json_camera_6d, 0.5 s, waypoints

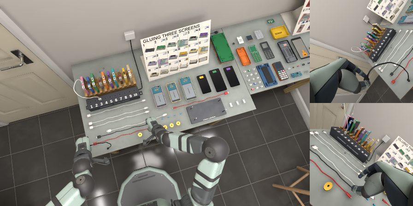R -39 130 1148, -23 32 92, -28 -93 25, 14, tips 12 21 104, 12 58 105, 5 37 63, -8 34 55. L -300 193 922, -16 30 94, 28 93 -25, 5, tips 13 -26 104, 13 -50 106, 5 -38 53, -8 -36 47. Base. Camera 1253, 2 -26 -96
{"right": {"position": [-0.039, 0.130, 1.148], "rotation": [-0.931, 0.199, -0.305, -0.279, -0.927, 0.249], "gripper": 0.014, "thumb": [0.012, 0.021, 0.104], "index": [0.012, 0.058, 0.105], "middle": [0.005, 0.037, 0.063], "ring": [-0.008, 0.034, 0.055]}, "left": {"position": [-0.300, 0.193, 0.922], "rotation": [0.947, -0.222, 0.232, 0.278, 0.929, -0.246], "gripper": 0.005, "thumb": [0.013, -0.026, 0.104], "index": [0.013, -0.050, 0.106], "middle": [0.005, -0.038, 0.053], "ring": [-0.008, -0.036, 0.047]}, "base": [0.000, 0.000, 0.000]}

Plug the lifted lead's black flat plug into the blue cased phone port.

{"right": {"position": [-0.208, 0.227, 1.170], "rotation": [-0.728, 0.036, -0.685, -0.279, -0.928, 0.248], "gripper": 0.015, "thumb": [0.012, 0.020, 0.104], "index": [0.012, 0.058, 0.105], "middle": [0.005, 0.037, 0.063], "ring": [-0.008, 0.034, 0.055]}, "left": {"position": [-0.301, 0.193, 0.922], "rotation": [0.947, -0.222, 0.232, 0.278, 0.929, -0.246], "gripper": 0.000, "thumb": [0.014, -0.037, 0.101], "index": [0.015, -0.039, 0.102], "middle": [0.005, -0.038, 0.053], "ring": [-0.008, -0.035, 0.048]}, "base": [0.000, 0.000, 0.000]}
